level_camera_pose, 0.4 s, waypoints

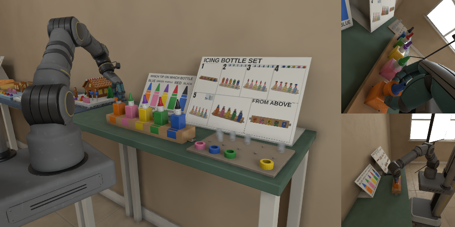R -232 216 1027, 0 100 1, 62 1 -78, 25, tips 14 20 104, 21 58 105, 5 58 104. Base. Camera 329, -1 28 96, 100 4 0
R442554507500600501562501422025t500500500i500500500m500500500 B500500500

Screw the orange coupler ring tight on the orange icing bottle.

R442554507500600501548500412029t500499500i500502500m500502500
